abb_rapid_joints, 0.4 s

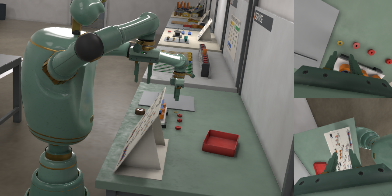R joints 139 52 -103 113 -101 123 -70, 384 -237 378, 0 0 -100, -100 4 0, 36. L joints 86 57 -88 57 120 -98 -139, 534 513 97, -1 -2 -100, 19 -98 2, 38. Torso joints 347. Base. Camera 490 -1731 769, -5 95 -30, 99 8 9
T_ROB_R: MoveAbsJ [139.1,52.2,-103.4,113.2,-101.0,122.9,-69.9], vmax, fine, tool0;
T_ROB_R: g_MoveTo 35.7;
T_ROB_L: MoveAbsJ [85.9,57.2,-88.3,57.4,119.9,-97.7,-139.4], vmax, fine, tool0;
T_ROB_L: g_MoveTo 37.5;
Set_torso [346.7];
Set_base [0.0,0.0,0.0];

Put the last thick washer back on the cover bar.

T_ROB_L: MoveAbsJ [80.3,50.0,-90.2,42.4,118.0,-87.9,-146.2], vmax, fine, tool0;
